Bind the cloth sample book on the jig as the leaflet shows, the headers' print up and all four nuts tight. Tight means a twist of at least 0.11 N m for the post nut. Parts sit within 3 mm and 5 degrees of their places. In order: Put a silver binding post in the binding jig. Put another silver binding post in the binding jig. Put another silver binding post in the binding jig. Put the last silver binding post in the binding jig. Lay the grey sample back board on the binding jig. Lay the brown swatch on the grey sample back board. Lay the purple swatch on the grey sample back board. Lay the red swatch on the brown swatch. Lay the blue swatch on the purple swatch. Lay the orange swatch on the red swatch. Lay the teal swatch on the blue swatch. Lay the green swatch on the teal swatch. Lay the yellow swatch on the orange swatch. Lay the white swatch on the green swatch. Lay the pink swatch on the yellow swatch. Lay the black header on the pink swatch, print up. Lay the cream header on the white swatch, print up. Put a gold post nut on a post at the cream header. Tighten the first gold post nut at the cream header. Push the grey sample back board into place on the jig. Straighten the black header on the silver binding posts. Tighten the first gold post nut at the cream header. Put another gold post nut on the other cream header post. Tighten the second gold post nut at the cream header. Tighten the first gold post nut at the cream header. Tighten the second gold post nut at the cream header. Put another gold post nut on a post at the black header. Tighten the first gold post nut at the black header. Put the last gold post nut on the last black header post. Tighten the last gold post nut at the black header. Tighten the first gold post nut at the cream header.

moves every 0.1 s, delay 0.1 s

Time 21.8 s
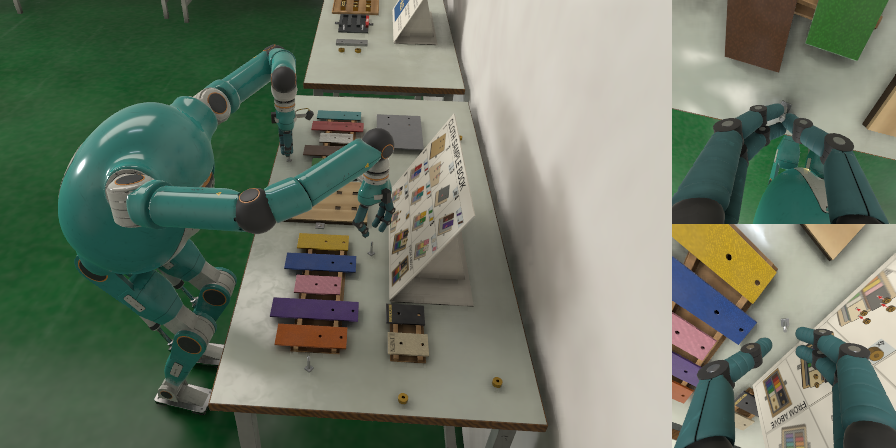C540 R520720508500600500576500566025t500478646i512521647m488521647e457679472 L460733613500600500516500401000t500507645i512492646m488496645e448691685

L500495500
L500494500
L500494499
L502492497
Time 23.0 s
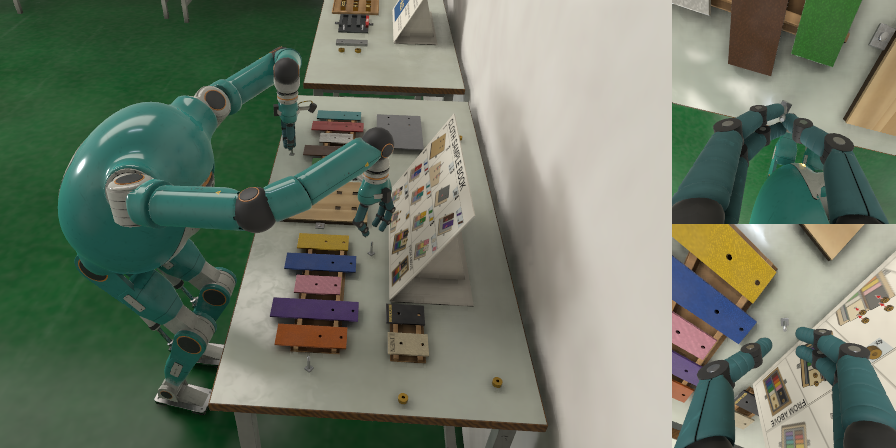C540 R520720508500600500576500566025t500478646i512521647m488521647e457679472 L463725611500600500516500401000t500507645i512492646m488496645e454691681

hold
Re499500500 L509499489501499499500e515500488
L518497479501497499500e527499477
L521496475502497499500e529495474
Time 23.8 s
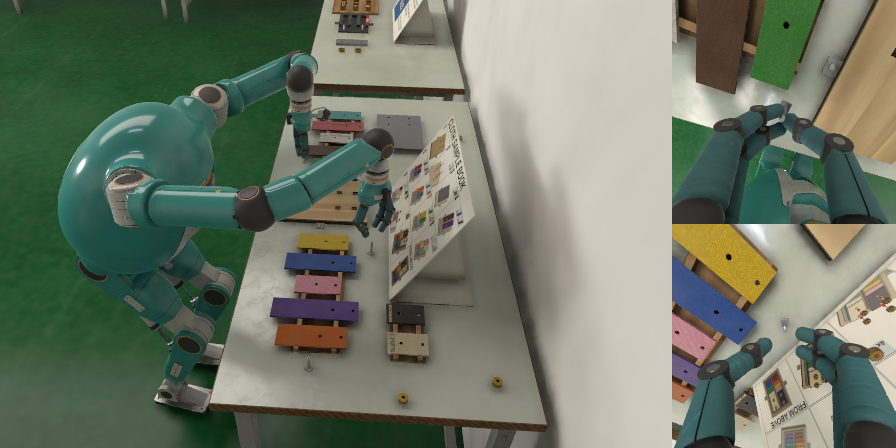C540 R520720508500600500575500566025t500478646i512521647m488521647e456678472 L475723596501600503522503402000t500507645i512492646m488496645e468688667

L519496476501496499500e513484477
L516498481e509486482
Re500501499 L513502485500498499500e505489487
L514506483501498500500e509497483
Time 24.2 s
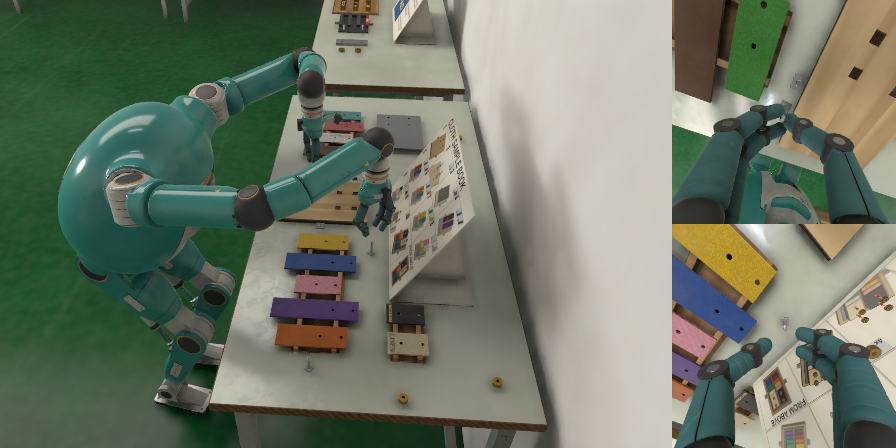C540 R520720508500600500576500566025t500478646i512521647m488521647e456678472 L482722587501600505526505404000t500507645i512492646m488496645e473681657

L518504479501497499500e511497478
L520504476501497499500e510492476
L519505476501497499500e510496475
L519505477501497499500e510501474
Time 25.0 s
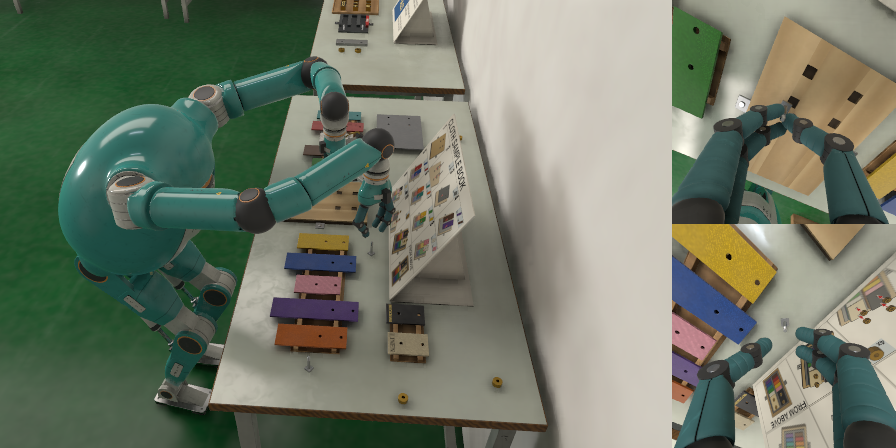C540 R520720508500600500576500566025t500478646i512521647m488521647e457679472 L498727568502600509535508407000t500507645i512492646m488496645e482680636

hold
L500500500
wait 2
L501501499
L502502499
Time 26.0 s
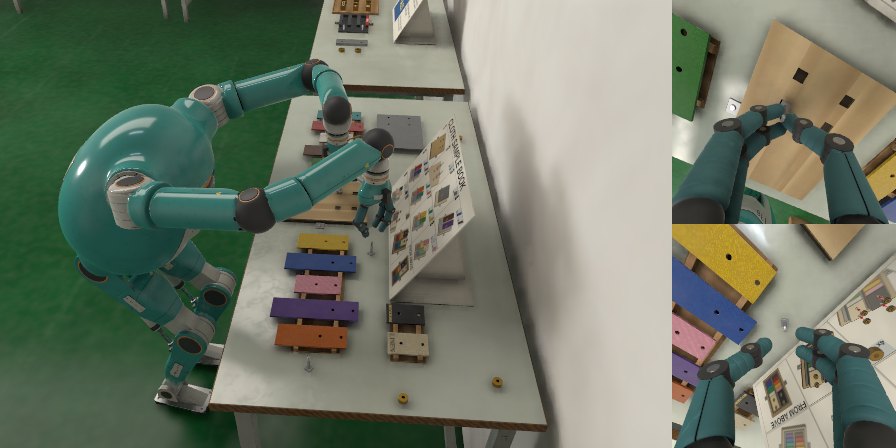C540 R520720508500600500576500566025t500478646i512521647m488521647e457679472 L499728567503600509535508407000t500507645i512492646m488496645e483681634

hold
hold
hold
L499500501
L498501501
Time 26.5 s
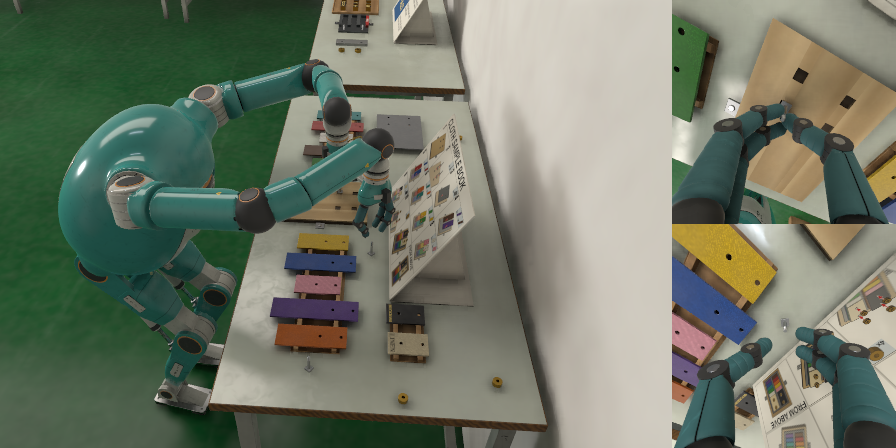C540 R520720508500600500576500566025t500478646i512521647m488521647e457679472 L499729567503600509535508407000t500507645i512492646m488496645e483681634

hold
L500501500
L500501500
hold
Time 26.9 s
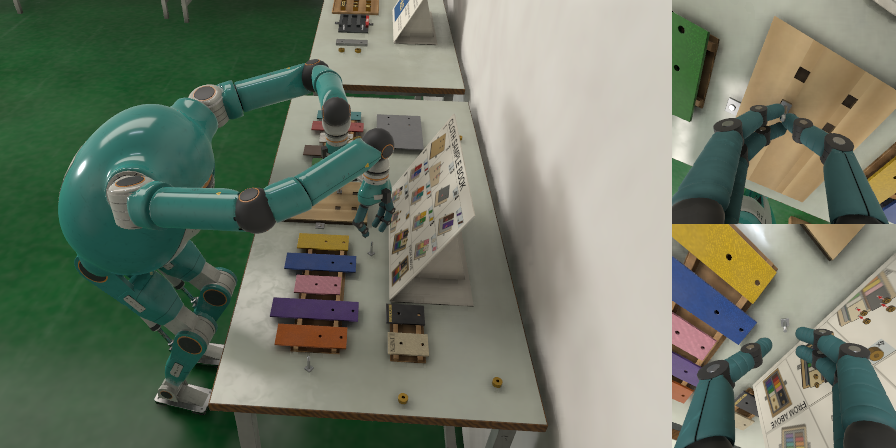C540 R520720508500600500576500566025t500478646i512521647m488521647e457679472 L499729567503600509535508407000t500507645i512492646m488496645e483681634

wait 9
L500500501
hold
L500501500t500497499i500508497
L500502500
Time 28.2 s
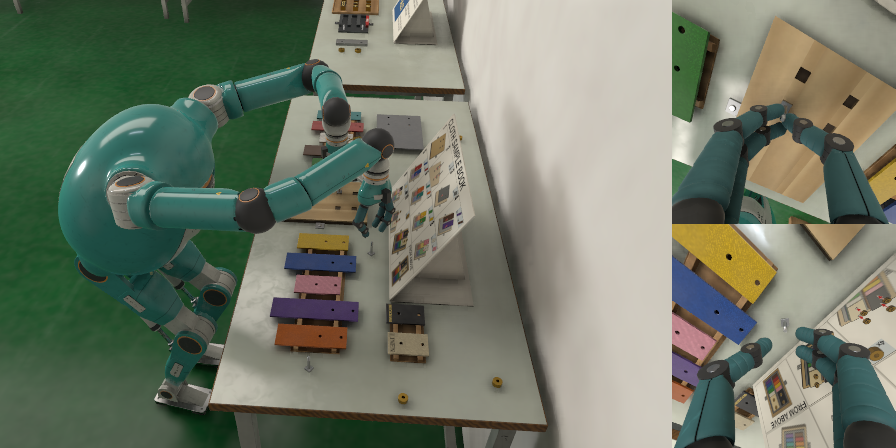C540 R520720508500600500576500566025t500478646i512521647m488521647e457679472 L499729567503600509535508407000t500507645i512492646m488496645e483681635

hold
hold
hold
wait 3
L501501499
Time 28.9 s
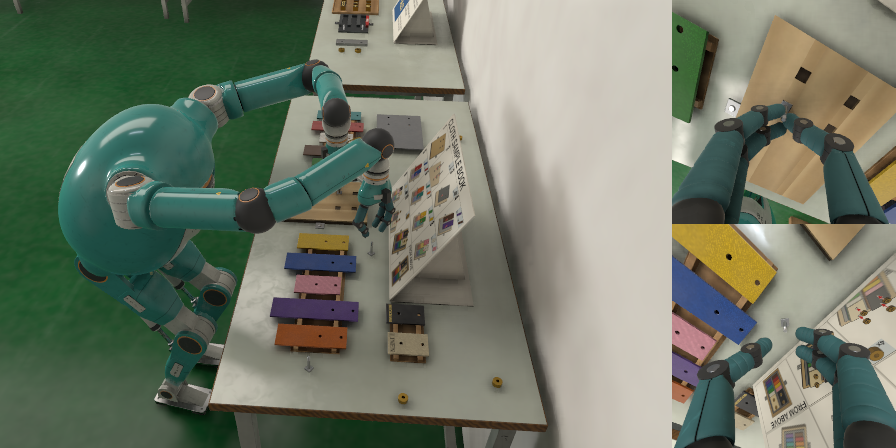C540 R520720508500600500576500566025t500478646i512521647m488521647e457679472 L499730567503600509535508407000t500507645i512493646m488496645e483681635

hold
hold
L500501500
hold
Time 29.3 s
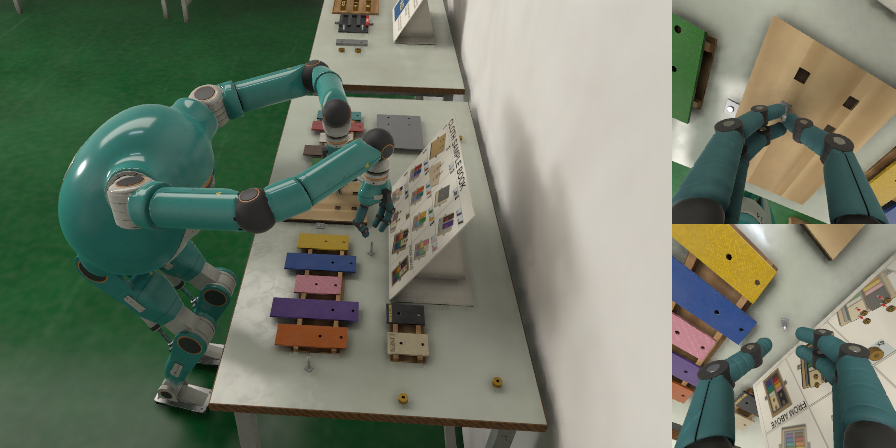C540 R520720508500600500576500566025t500478646i512521647m488521647e457679472 L499730567503600509535508407000t500507645i512493646m488496645e483682634

hold
Li500505498
L500500500t500499500i500502500
Lt500501500i500499500m500499500
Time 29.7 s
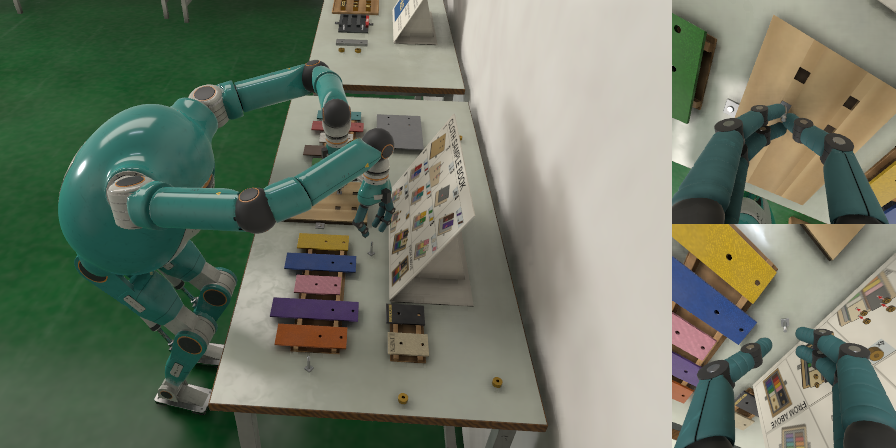C540 R520720508500600500576500566025t500478646i512521647m488521647e457679472 L499730567503600509535508407000t500507645i512493646m488496645e483682634

Lt500502500i500498500m500497500
Lt500504500i500497499m500496500
Lt500505500i500496499m500495500
Lt500508500i500492500m500491501
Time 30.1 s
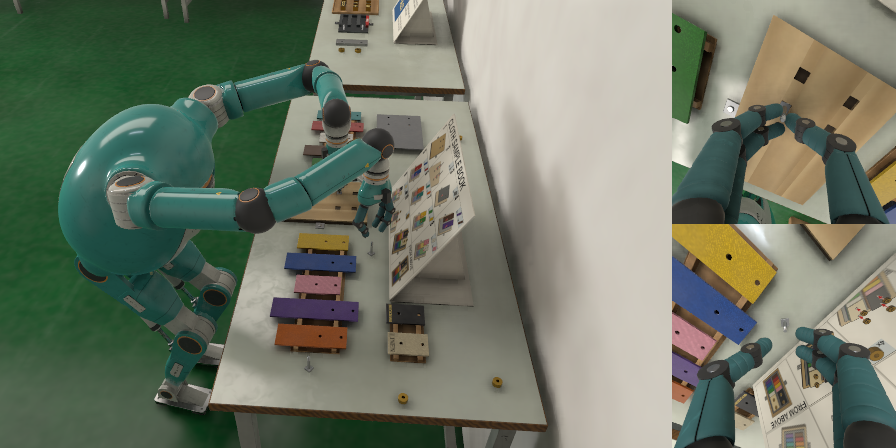C540 R520720508500600500576500566025t500478646i512521647m488521647e457679472 L499730567503600509535508407001t500510646i512490646m488493645e483682634

Li500494500
Lm500494501
hold
hold
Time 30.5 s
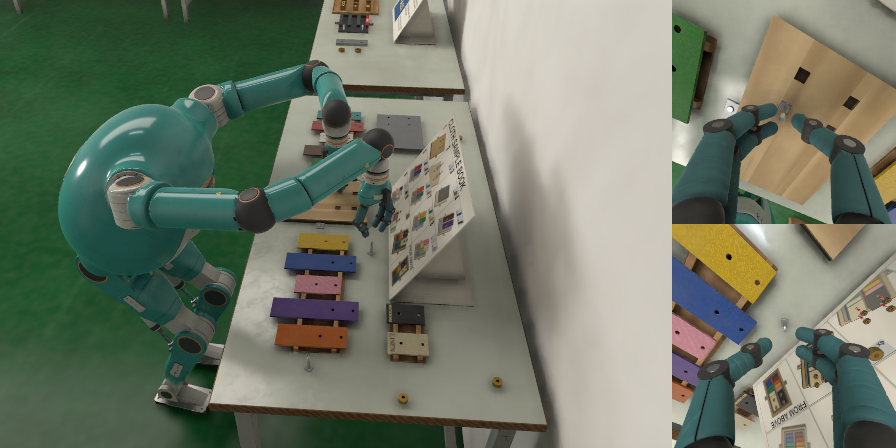C540 R520720508500600500576500566025t500478646i512521647m488521647e457679472 L499730567503600509535508407015t500517646i512484646m488485646e483682634

Lm500499500
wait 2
L500497500m500499500
L500493500t500502500i500498500m500497500
L500489500
L500487500t500503500i500497500m500497500e498489498
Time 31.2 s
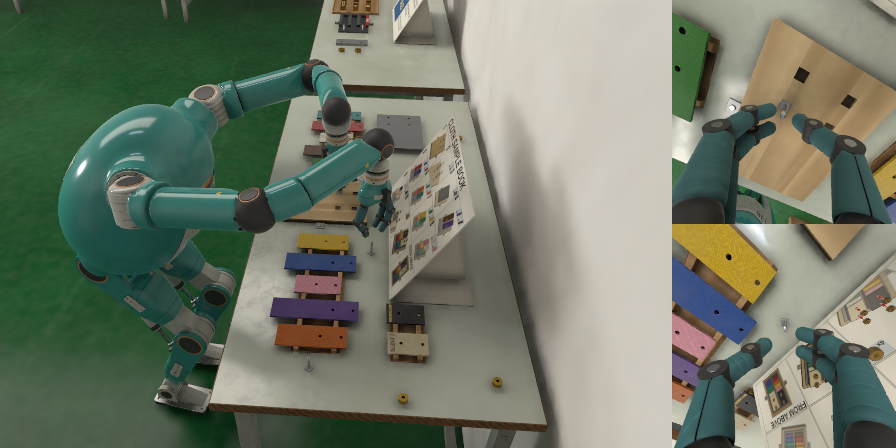C540 R520720508500600500576500566025t500478646i512521647m488521647e457679472 L499728567503600509535508407018t500518646i512483646m488483646e483681634

L500486500e497487499
L500486501t500502500m500498500e498490499
L500489501e498492499
L500492500i500499500e498492499
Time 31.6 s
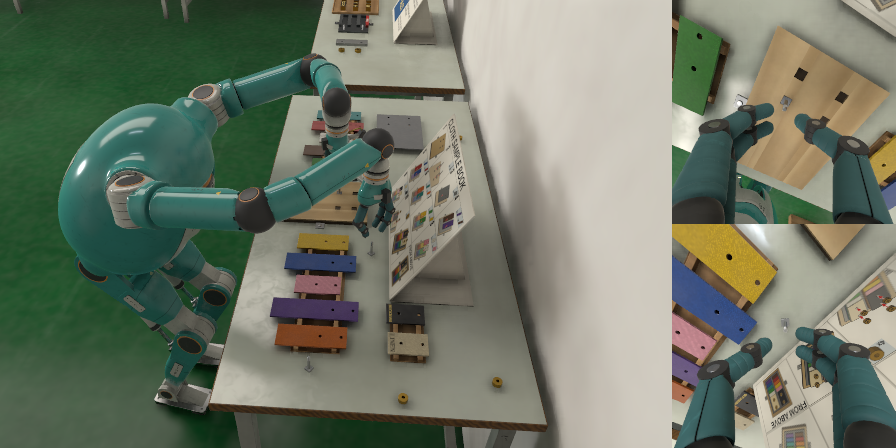C540 R520720508500600500576500566025t500478646i512521647m488521647e457679472 L499722567503600509535508407023t500521646i512481646m488481646e482677634

Le499495499
hold
L500501500
hold
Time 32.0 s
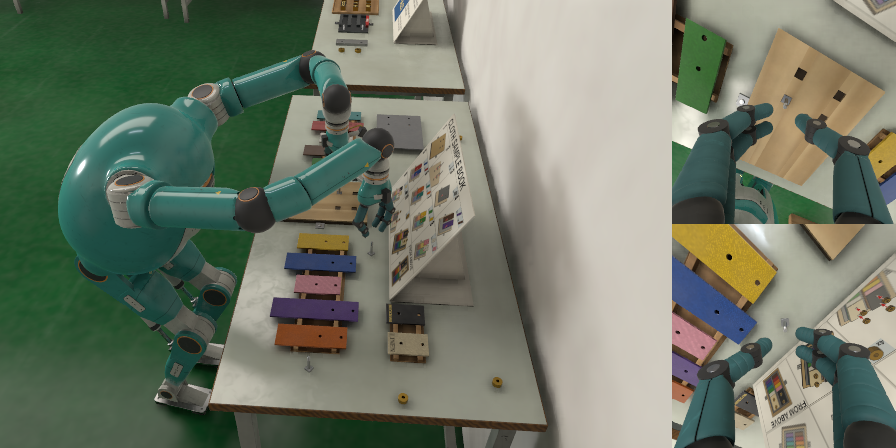C540 R520720508500600500576500566025t500478646i512521647m488521647e457679472 L499721567503600509535508407024t500521646i512480646m488480646e481674634

hold
R501502499t500501500i500499500m500499500 L505498517499500501500
R502505498t500506498i500495499m500495499 L510497534498500501500
R503506499t500504500i500497500m500497500 L512496542497500501500
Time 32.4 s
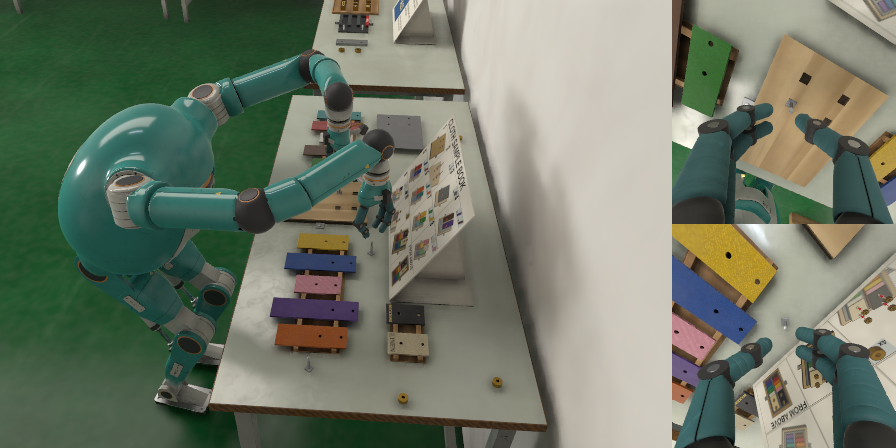C540 R520721507500600500575500566025t500479646i512520647m488520647e457679472 L501720572502600508535507407024t500521646i512480646m488480646e480675636

R503505499t500508497i500494498m500494498 L512496542497500501500
R502505498t500516493i500487495m500487495 L512497541497500500500
R501506498t500502500i500498500m500498500 L513498541497500500500
R500505499t500509497i500492498m500492498 L513497541497500501500
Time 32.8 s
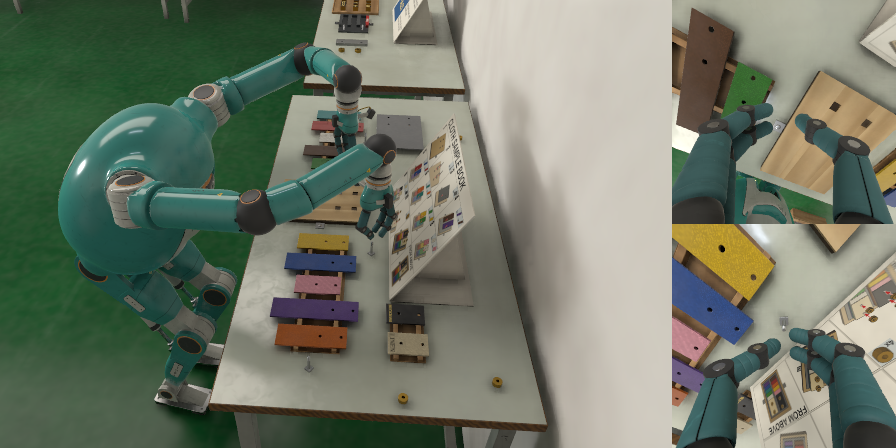C540 R521723507500600500576500565003t500491641i512511644m488511644e457681472 L506719590501600503535503406024t500521646i512480646m488480646e475676652

R500505500t500493504i500504503m500504503 L511497539497500501500
R500507501t500504499i500497499m500497499 L509498532
R501509500t500493503i500505502m500505502 L507501526
R501510500t500495502 L508503529e488498514
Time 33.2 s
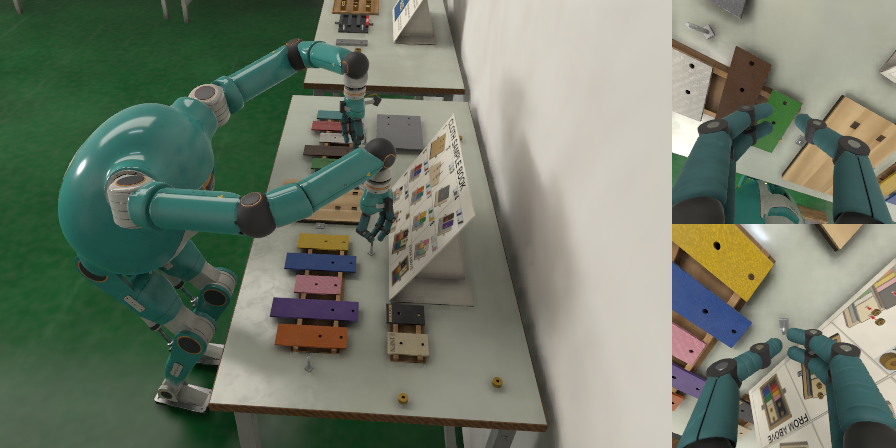C540 R521726507500600500575500566003t500490643i512510645m488510645e457682472 L511718606500600499535499406024t500521646i512480646m488480646e468677664

R500510500 L510505536
R499509500 L511505540
R500509499 L511505540
R500508499 L511505539
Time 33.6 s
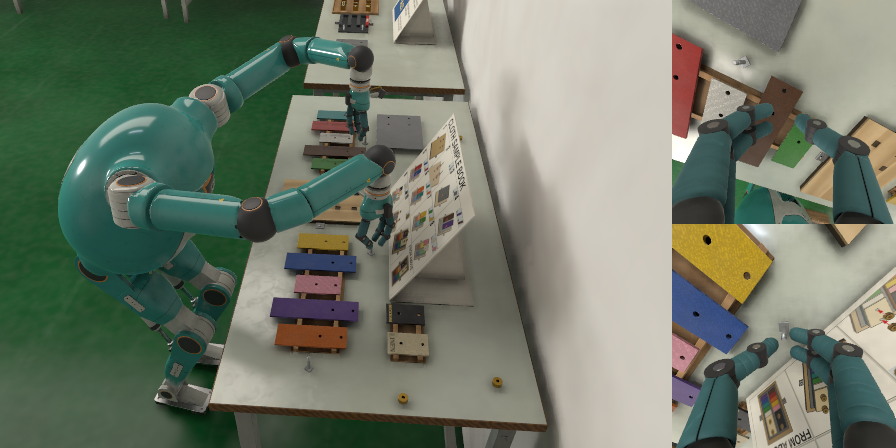C540 R521730507500600500575500566012t500485645i512514646m488514646e457684471 L515720622500600500535500406024t500521646i512480646m488480646e462678670

R500506499 L511505538
L510504531
L508503522
L504502512
